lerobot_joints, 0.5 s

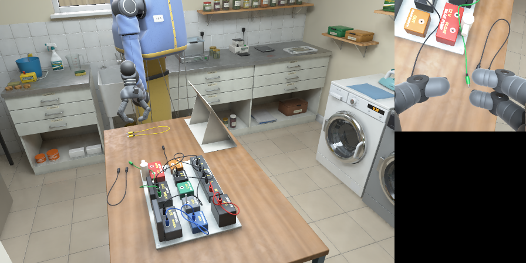R joints 12 4 31 120 -2 -104 71, 677 -574 224, 43 -22 -88, -22 -97 13, 26, tips 0 -25 159, 15 23 161, -15 23 160. Torso joints 946. Base. Camera 1839 -1127 871, -68 55 -50, 64 77 -3
{"j1.pos": 12.2, "j2.pos": 4.2, "j3.pos": 30.9, "j4.pos": 120.5, "j5.pos": -1.9, "j6.pos": -104.2, "j7.pos": 71.1, "grip.pos": 17, "thumb_x.pos": 0.0, "thumb_y.pos": -25.1, "thumb_z.pos": 159.1, "index_x.pos": 15.2, "index_y.pos": 23.5, "index_z.pos": 160.5, "middle_x.pos": -15.2, "middle_y.pos": 22.9, "middle_z.pos": 160.2, "t1.pos": 946.4, "forward.pos": 0.0, "left.pos": 0.0, "turn_left.pos": 0.0}

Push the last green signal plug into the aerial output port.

{"j1.pos": 14.0, "j2.pos": 6.7, "j3.pos": 35.2, "j4.pos": 104.8, "j5.pos": -5.6, "j6.pos": -109.6, "j7.pos": 61.0, "grip.pos": 17, "thumb_x.pos": 0.0, "thumb_y.pos": -25.2, "thumb_z.pos": 159.0, "index_x.pos": 15.2, "index_y.pos": 23.6, "index_z.pos": 160.4, "middle_x.pos": -15.2, "middle_y.pos": 23.1, "middle_z.pos": 160.1, "t1.pos": 946.1, "forward.pos": 0.0, "left.pos": 0.0, "turn_left.pos": 0.0}
